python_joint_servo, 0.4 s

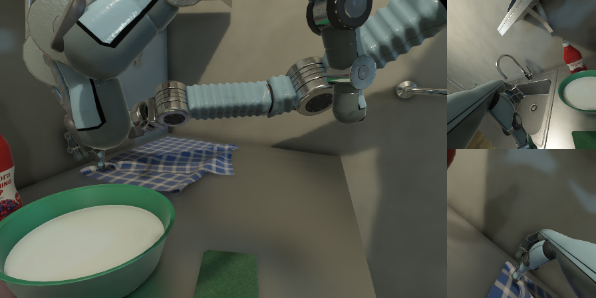R joints 20 43 -1 61 -7 -36 57, 583 -608 947, 19 -17 -97, 70 -66 26, 36, tips 16 62 129, 25 114 128, 6 115 127, -11 115 122, -28 118 106. L joints 57 11 -46 112 9 -113 64, 492 -83 1143, 0 0 -100, -100 0 0, 108, tips 16 -23 126, 25 -155 127, 7 -155 127, -11 -156 122, -28 -156 103. Torso joints 531. Camera 559 24 1157, -42 -86 -30, -90 43 5
right.servo_j([0.344, 0.749, -0.011, 1.062, -0.115, -0.635, 0.991])
right.gripper.move(0.036)
right.move_thumb(0.016, 0.062, 0.129)
right.move_index(0.025, 0.114, 0.128)
right.move_middle(0.006, 0.115, 0.127)
right.move_ring(-0.011, 0.115, 0.122)
right.move_little(-0.028, 0.118, 0.106)
left.servo_j([1.000, 0.187, -0.810, 1.950, 0.152, -1.967, 1.115])
left.gripper.move(0.108)
left.move_thumb(0.016, -0.023, 0.126)
left.move_index(0.025, -0.155, 0.127)
left.move_middle(0.007, -0.155, 0.127)
left.move_ring(-0.011, -0.156, 0.122)
left.move_little(-0.028, -0.156, 0.103)
torso.move(0.531)

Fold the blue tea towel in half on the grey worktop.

right.servo_j([0.294, 0.806, 0.018, 1.279, -0.029, -0.869, 0.969])
right.gripper.move(0.035)
right.move_thumb(0.016, 0.063, 0.127)
right.move_index(0.025, 0.115, 0.128)
right.move_ring(-0.011, 0.116, 0.122)
right.move_little(-0.028, 0.117, 0.106)
left.servo_j([0.999, 0.187, -0.810, 1.952, 0.151, -1.967, 1.115])
